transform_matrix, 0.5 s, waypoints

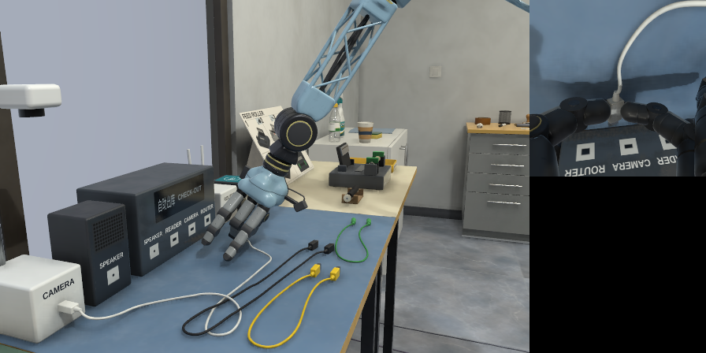R 768 -303 28, 45 -1 -89, 30 94 14, 10, tips 0 -20 158, 30 101 174, 0 13 160, -30 95 177. Camera 603 678 382, 11 -97 -21, -99 -11 -1
matrix: -0.838 0.303 0.454 0.768 0.335 0.942 -0.012 -0.303 -0.431 0.142 -0.891 0.028; gripper: 0.010; thumb: 0.000 -0.020 0.158; index: 0.030 0.101 0.174; middle: 0.000 0.013 0.160; ring: -0.030 0.095 0.177

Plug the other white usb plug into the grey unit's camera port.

matrix: -0.875 0.160 0.458 0.769 0.218 0.973 0.077 -0.304 -0.433 0.168 -0.886 0.027; gripper: 0.000; thumb: 0.000 -0.012 0.155; index: 0.030 0.108 0.170; middle: 0.000 -0.002 0.151; ring: -0.030 0.094 0.177
